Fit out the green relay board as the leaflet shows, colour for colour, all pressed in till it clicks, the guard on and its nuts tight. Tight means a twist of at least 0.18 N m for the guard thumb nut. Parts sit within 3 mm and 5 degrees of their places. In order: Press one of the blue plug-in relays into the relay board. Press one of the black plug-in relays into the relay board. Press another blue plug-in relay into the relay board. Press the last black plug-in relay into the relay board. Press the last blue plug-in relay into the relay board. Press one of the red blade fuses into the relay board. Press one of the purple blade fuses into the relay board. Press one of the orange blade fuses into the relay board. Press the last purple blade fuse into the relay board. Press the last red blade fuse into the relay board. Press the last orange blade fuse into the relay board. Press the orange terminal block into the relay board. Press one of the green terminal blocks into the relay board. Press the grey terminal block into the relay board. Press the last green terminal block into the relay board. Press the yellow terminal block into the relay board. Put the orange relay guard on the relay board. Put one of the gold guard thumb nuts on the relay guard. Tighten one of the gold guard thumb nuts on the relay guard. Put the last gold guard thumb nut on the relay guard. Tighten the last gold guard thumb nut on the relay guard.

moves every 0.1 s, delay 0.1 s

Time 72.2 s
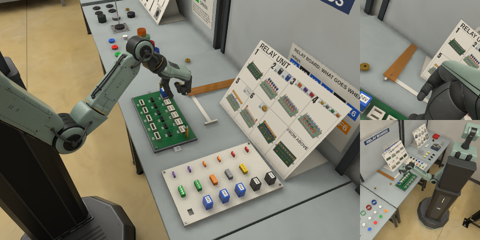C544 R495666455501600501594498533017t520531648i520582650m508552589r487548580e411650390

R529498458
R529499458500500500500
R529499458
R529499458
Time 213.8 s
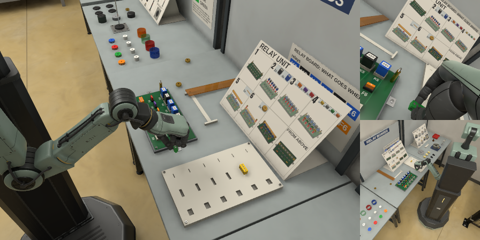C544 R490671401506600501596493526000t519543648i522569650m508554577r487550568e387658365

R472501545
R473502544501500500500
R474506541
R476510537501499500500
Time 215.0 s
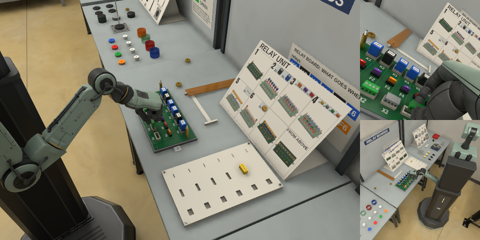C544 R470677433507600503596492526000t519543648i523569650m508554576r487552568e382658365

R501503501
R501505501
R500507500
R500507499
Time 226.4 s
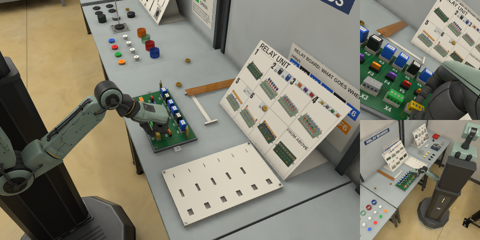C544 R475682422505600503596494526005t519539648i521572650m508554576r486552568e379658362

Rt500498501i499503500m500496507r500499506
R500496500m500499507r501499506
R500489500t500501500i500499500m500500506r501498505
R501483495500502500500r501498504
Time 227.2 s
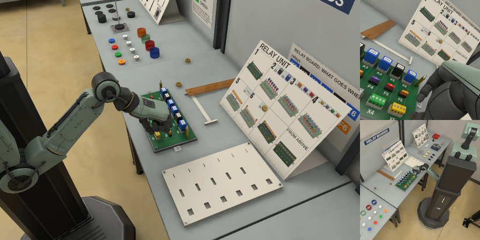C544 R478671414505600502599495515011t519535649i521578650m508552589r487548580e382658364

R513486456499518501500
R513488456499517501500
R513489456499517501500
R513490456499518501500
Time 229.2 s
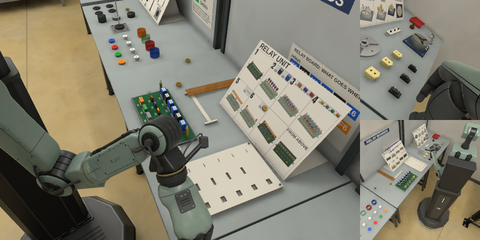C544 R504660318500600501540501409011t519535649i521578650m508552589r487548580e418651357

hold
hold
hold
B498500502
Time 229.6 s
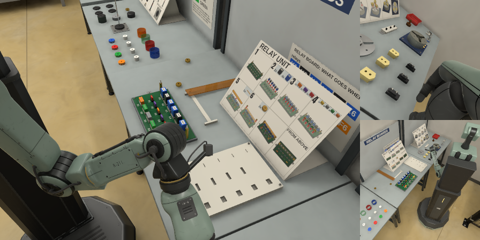C544 R504662317500600500538500407011t519535649i521578650m508552589r487548580e418651356

B494500508
B488500516
B481500525
B474499532
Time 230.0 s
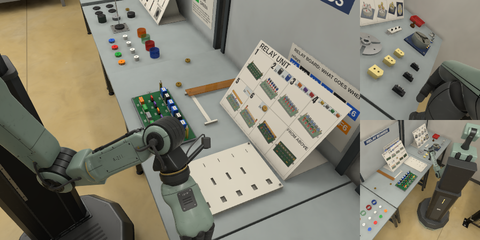C544 R505662322500600500540501409011t519535649i521578650m508552589r487548580e417651360

R499499502 B469499539
B464499545
B460498551
R500500501 B457498557
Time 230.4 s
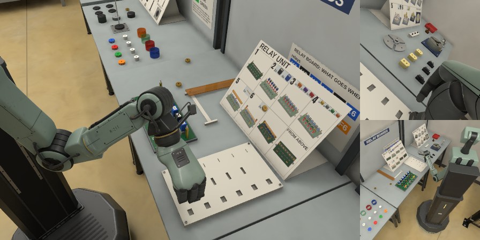C544 R501662354500600500553500415011t519535649i521578650m508552589r487548580e410651376

B454497560
B451497563
B451497563
B451497563
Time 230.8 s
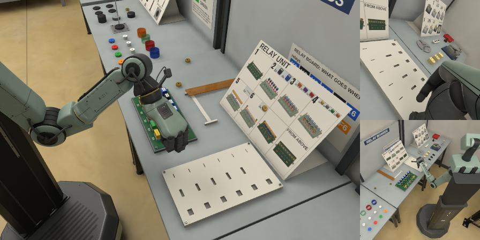C544 R489662396500600500568500427011t519535649i521578650m508552589r487548580e396651399

B451497562
B453497560
B456497557
B459498552
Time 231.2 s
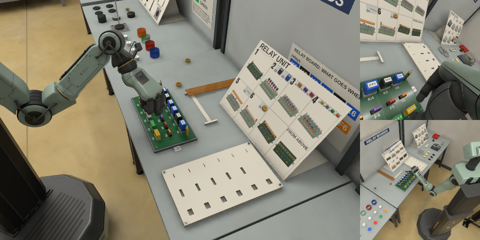C544 R472662430500600500580500439011t519535649i521578650m508552589r487548580e377651420

B463498546
B469498541
B474499534
R501500499 B480499524
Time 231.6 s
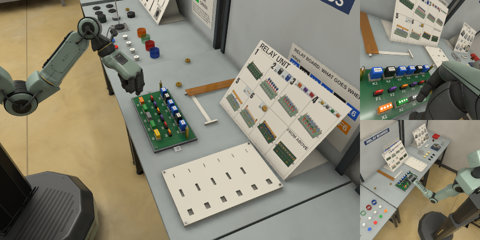C544 R452662458500600500588500452011t519535649i521578650m508552589r487548580e359651433

R501500498 B487499518
B493499510
R502501498 B499499506
B505499510
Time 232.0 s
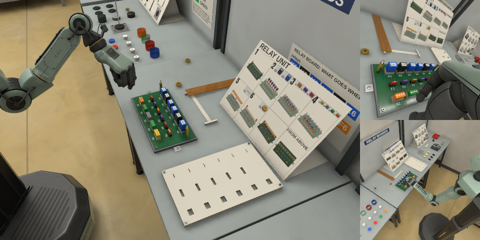C544 R443662466500600500590500457011t519535649i521578650m508552589r487548580e352651437

B511500519
R501501501 B516500529
B521500537
R500500501 B526501544
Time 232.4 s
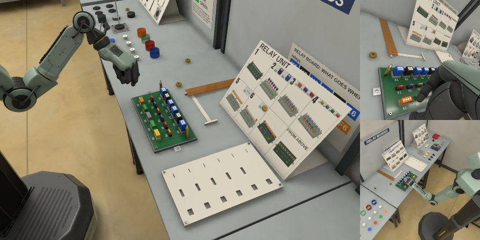C544 R446662473500600500593500462011t519535649i521578650m508552589r487548580e356651439

R500500501 B530501552
B533501557
B536502562
B538502566
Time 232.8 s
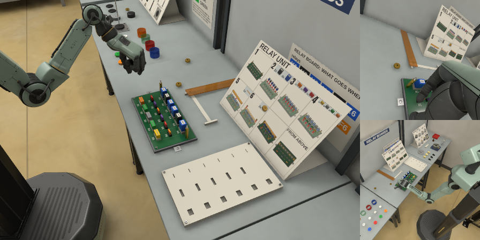C544 R450662493500600500597500476011t519535649i521578650m508552589r487548580e365651445

B540503568
B542503570
B542503568
B541503567
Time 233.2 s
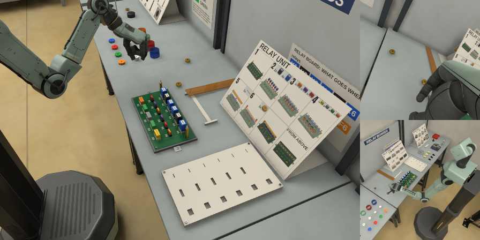C544 R451662520500600500600500496011t519535649i521578650m508552589r487548580e377651456

B540503565
B538503561
B535503557
B531503550
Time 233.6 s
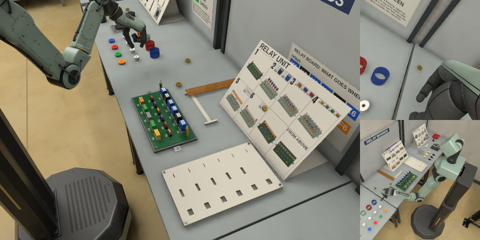C544 R446662545500600500599500516011t519535649i521578650m508552589r487548580e386651468

B528502542
B524502534
B519502528
B513502520
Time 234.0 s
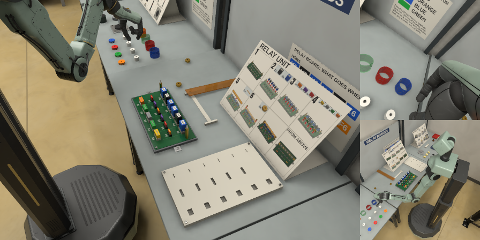C544 R440662562500600500596500528011t519535649i521578650m508552589r487548580e391651478

R500499499 B508501511
R500499498
hold
hold
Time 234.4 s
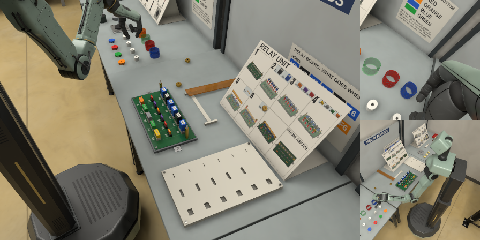C544 R439662565500600500595500531011t519535649i521578650m508552589r487548580e393651482

hold
hold
Ri500501500 B500500500
Rt500494502i499508502
Rt499479503i498524503
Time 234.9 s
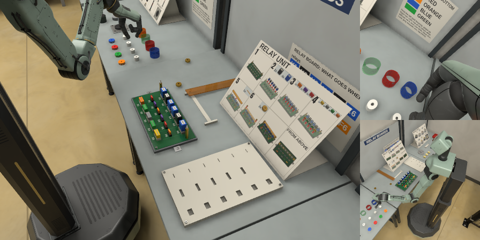C544 R439662565500600500595500531011t519535649i521578650m508552589r487548580e393651481

Rt500464501i499536500
Rt500460497i500537496
Rt501471496
Ri501512497
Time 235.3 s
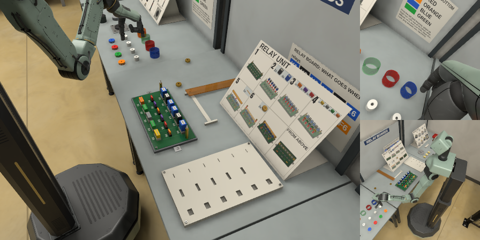C544 R439662565500600500595500531052t519508651i519607652m508552589r487548580e393651481

hold
Ri500501500
hold
hold
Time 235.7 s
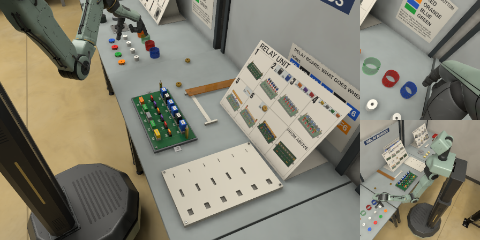C544 R439662565500600500595500531083t520487647i520625648m508552589r487548580e393651481

hold
R509500494500504500500t500507502i500498501
R520501487500508500500t500511501i500495501
R530502481500512500500t500513501i500492501
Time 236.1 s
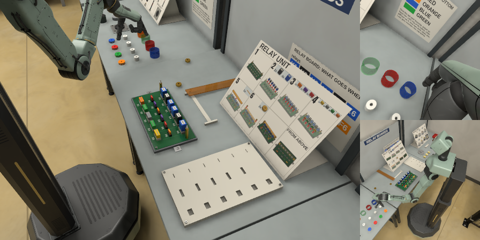C544 R441662564500600500596500529082t520488648i520625649m508552589r487548580e393651481

R538503476499516500500t500511500i500490501
R542503474499518500500t500510499i500490500
R543503473499518499500t500510500i500490500
R543502473499518499500t500509497i500490500
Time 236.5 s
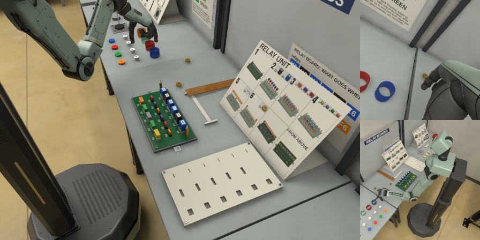C544 R456663554499600499600501506060t520503649i520613650m508552589r487548580e398650480

R543502473499519500500t500510491i500489495
R544503473499519500500t501511484i500489490
R544504473499518499500i500494491
R543504473499518499500i501496492
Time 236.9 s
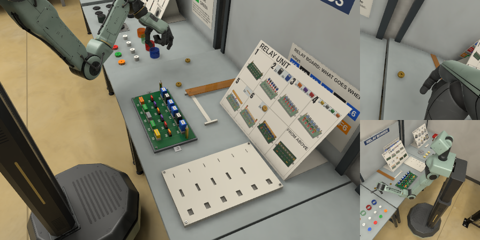C544 R475665541498600499597501478038t520517640i520597645m508552589r487548580e406649481

R543504473499518499500
R543504473499518499500t499500499i501497494
R543505473499519500500t500500499
R543505473499519500500
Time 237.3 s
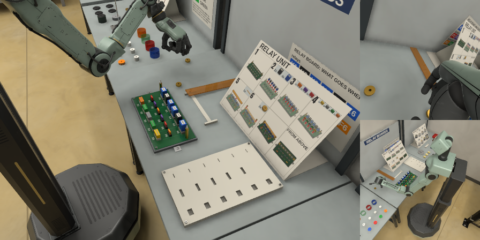C544 R495667529498600498587501452033t521521632i521593636m508552589r487548580e416645482

R544505473499518499500t501500500
R544506473499518499500
R543507473499518500500
R543508473500518500500
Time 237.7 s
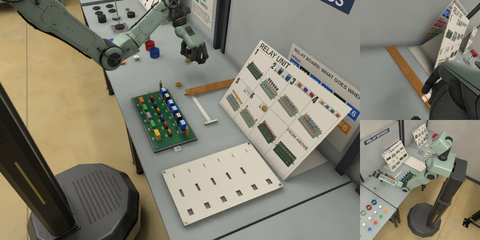C544 R514670516497600498570501428032t521521632i521592634m508552589r487548580e429638484

R543509474500517499500
R537511478499515499500
R530512482500513499500
R525513485500511499500
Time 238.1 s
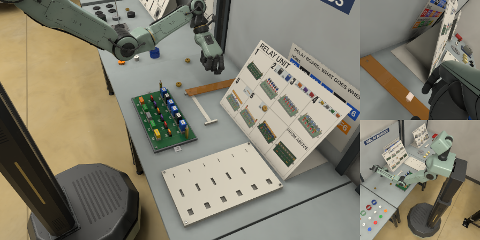C544 R530673506496600498551501414032t521521632i521592634m508552589r487548580e444628484

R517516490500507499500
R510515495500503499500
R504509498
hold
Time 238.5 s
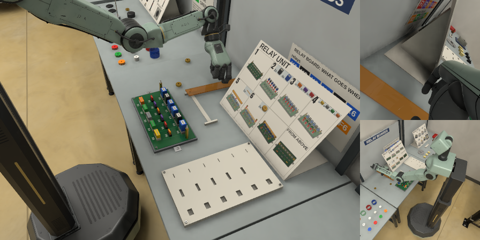C544 R540681500495600498538500408032t521521632i521592634m508552589r487548580e452620485

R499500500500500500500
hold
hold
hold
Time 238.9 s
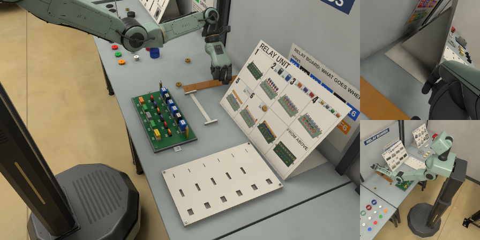C544 R540681499496600498538500407032t521521632i521592634m508552589r487548580e453619485

R499492503500501499500
R498486506
R496492512501503498500
R494503518501505497500
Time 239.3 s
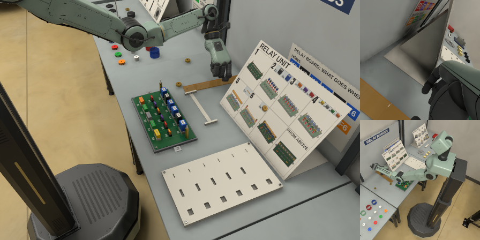C544 R540678501497600499536500407032t521521632i521592634m508552589r487548580e452619485

R495512515501504498500
R497515507501502499500
R499510502
hold
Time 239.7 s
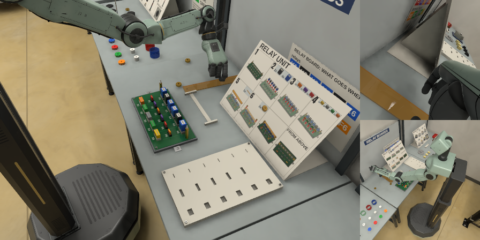C544 R538683507500600500532500405032t521521632i521592634m508552589r487548580e452617488

hold
hold
R500507501500501500500
R500514502
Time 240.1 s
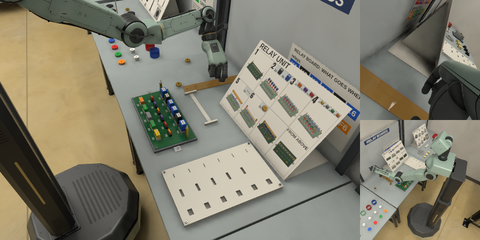C544 R538683507500600500531500405032t521521632i521592634m508552589r487548580e452617488

R500516501
R500517500
R500515500
R500511500
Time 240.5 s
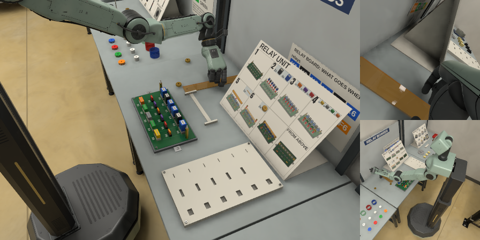C544 R538691507500600500531500405032t521521632i521592634m508552589r487548580e454614490

R500506500
hold
R500502500500500500500
hold
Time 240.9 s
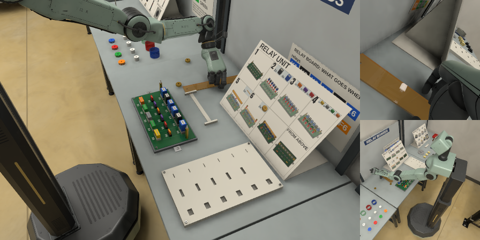C544 R538693507500600500531500405032t521521632i521592633m508552589r487548580e455613490

hold
Rt500502497i500498497
Rt501505497i501495497
Ri501495498
Ri501496500
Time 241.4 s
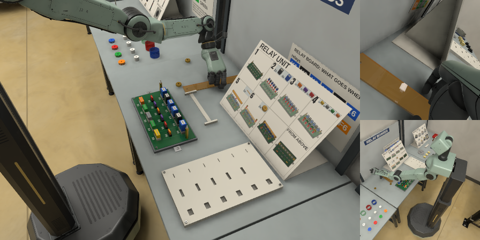C544 R538693507500600500531500405029t522523630i522589631m508552589r487548580e455612491

Rt500502500i501495500
Ri501495500
Rt500503500i500495500
Rt500502499i500498499
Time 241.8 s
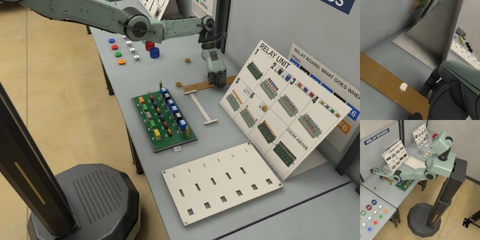C544 R538693507500600500531500405023t522526629i523583631m508552589r487548580e455612491

Rt501507497i501494497m500500498r500500497
Rt501512496i502489495m500500496r500500496
Rt501513496i502486495
Rt501514496m500500496r500500496
R499501500m500500496
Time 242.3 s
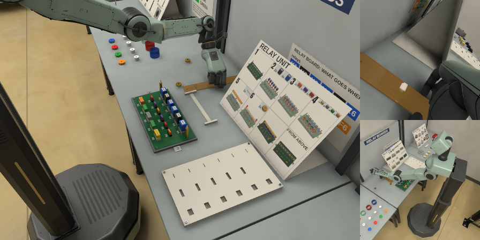C544 R538693507500600500531500405022t522527629i523584631m508552585r487548576e455612490

Rm500500496r500500497
Rt501514495m500500496r500501497
R500502500
Rm500500496r500501497
